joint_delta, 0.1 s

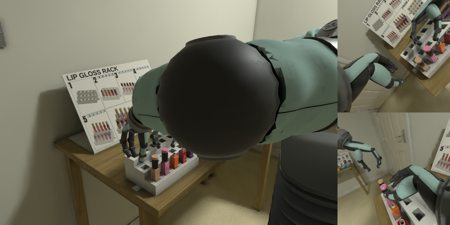R joints 67 39 -80 90 113 -6 28, 489 71 115, -31 82 -49, 93 38 4, 28, tips 13 19 105, 18 60 105, 3 60 105. L joints 78 72 -82 114 71 -53 63, 511 197 142, 0 1 -100, -91 42 0, 26, tips 13 -20 105, 18 -59 105, 3 -59 105. Torso joints 248. Base. Camera 224 652 466, 37 -85 -37, -92 -40 0

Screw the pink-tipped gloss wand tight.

R529540489534498482510499t500501500i500499500m500500500 L500500500500500500500501t500500500i500500500m500500500
